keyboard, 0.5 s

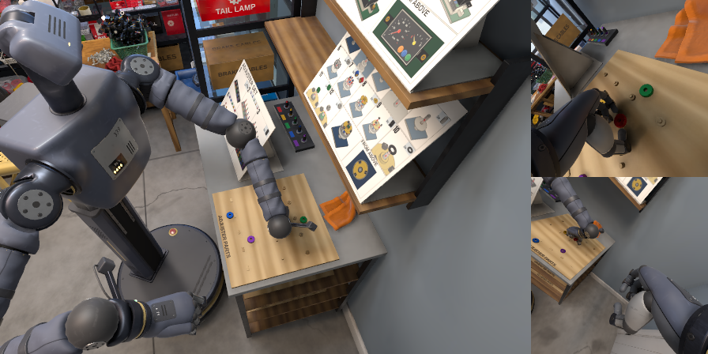R -178 730 164, 0 100 0, 93 0 37, 11, tips 17 28 107, 17 66 108, 6 43 74, -10 40 66, -21 39 60. L 54 1076 555, -1 100 0, -4 0 -100, 21, tips 17 -22 106, 17 -72 107, 6 -44 75, -10 -40 66, -22 -39 60. Base. Camera 1082, -1 81 58, 100 1 0

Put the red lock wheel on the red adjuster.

L> f1 x6 thumb 0 -4 1 index 0 4 1
